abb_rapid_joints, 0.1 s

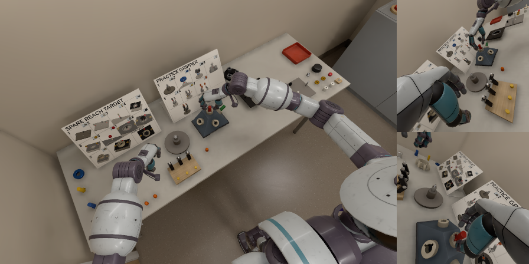R joints 83 21 -61 86 60 -62 -4, 803 101 136, 7 3 -100, 53 85 7, 34, tips 22 30 153, 34 85 154, 9 85 154. L joints 75 93 -61 114 94 -44 -9, 586 485 205, 0 0 -100, -88 47 0, 45, tips 21 -25 153, 33 -90 155, 9 -91 155. Torso joints 480. Base. Camera 208 386 1142, 42 -14 -90, -38 -93 -3
T_ROB_R: MoveAbsJ [82.8,20.6,-61.3,85.7,60.3,-62.0,-4.4], vmax, fine, tool0;
T_ROB_R: g_MoveTo 34.4;
T_ROB_R: Set_thumb [21.6,30.4,152.8];
T_ROB_R: Set_index [34.3,84.9,154.1];
T_ROB_R: Set_middle [9.3,85.4,154.2];
T_ROB_L: MoveAbsJ [74.7,93.0,-60.5,114.4,93.7,-44.4,-8.9], vmax, fine, tool0;
T_ROB_L: g_MoveTo 44.8;
T_ROB_L: Set_thumb [21.2,-25.1,153.4];
T_ROB_L: Set_index [33.1,-89.9,155.0];
T_ROB_L: Set_middle [9.1,-90.7,154.6];
Set_torso [479.5];
Set_base [0.0,0.0,0.0];

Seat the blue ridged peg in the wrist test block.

T_ROB_R: MoveAbsJ [84.5,21.3,-61.4,86.8,61.4,-63.1,-3.4], vmax, fine, tool0;
T_ROB_R: g_MoveTo 45.6;
T_ROB_R: Set_thumb [21.7,24.6,152.8];
T_ROB_R: Set_index [33.3,90.1,154.0];
T_ROB_R: Set_middle [9.2,90.9,154.1];
T_ROB_L: MoveAbsJ [78.4,95.7,-65.9,110.8,94.1,-42.4,-8.2], vmax, fine, tool0;
T_ROB_L: g_MoveTo 45.2;
T_ROB_L: Set_thumb [21.1,-25.2,153.4];
T_ROB_L: Set_index [33.1,-90.1,155.0];
T_ROB_L: Set_middle [9.1,-90.5,154.6];
